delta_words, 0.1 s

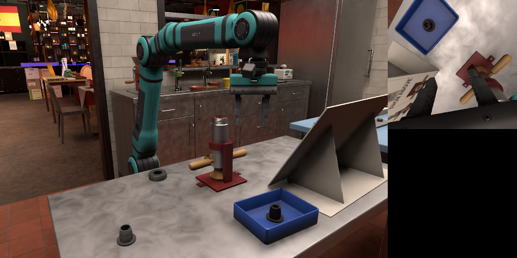R 145 163 660, 0 100 -1, -100 0 10, 52. Base. Camera 380, 0 26 96, 100 1 0

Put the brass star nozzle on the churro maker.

R left 24 up 20 away 60 cw 7 B500500500
